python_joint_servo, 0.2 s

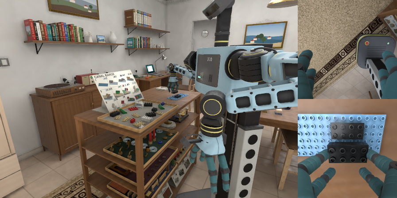R joints -50 38 85 80 -125 104 77, 17 -716 64, 0 1 -100, 79 62 0, 54, tips 19 -34 131, 19 36 131, -19 29 131, -19 -30 131. L joints 74 100 -95 137 -103 74 -52, 283 342 59, 0 0 -100, 0 -100 0, 112, tips 19 66 131, 19 -66 131, -19 -66 131, -19 66 131. Torso joints 730. Base. Camera 544 734 421, -19 -94 -27, -98 20 -2
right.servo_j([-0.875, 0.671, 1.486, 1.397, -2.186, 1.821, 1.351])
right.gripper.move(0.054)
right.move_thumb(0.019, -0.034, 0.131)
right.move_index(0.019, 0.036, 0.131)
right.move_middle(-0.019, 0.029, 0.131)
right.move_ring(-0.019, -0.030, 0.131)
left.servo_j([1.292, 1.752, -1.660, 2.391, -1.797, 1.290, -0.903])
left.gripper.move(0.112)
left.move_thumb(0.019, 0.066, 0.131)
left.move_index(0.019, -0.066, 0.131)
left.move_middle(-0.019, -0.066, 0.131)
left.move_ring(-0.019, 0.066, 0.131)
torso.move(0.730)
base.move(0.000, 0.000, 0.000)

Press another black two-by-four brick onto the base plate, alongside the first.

right.servo_j([-0.865, 0.660, 1.462, 1.388, -2.197, 1.791, 1.354])
right.gripper.move(0.039)
right.move_thumb(0.019, -0.030, 0.131)
right.move_index(0.019, 0.030, 0.130)
right.move_ring(-0.019, -0.029, 0.131)
